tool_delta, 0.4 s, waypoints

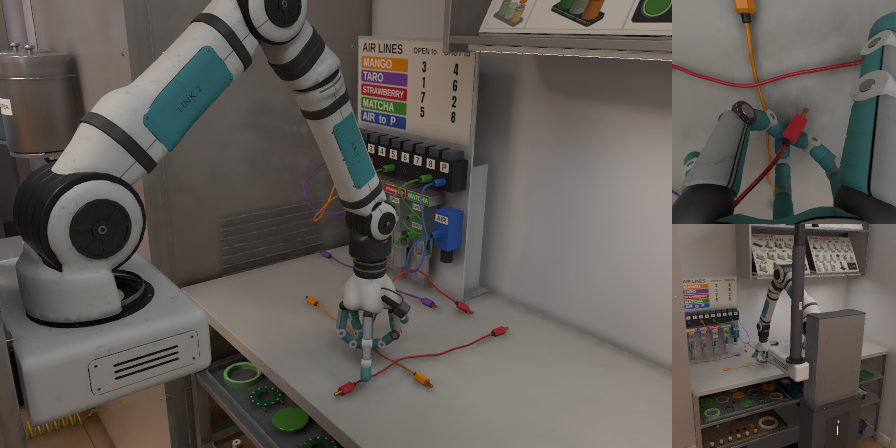R 58 574 991, -1 100 0, -92 -1 39, 2, tips 0 -8 131, 111 -36 131, 7 7 132, -7 7 132, -111 -36 131. Base. Camera 594, 0 32 95, 100 0 0

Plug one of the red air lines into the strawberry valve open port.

R500500491500500500498t500506501i502499498m494493502r505494503l498499498 B500500500
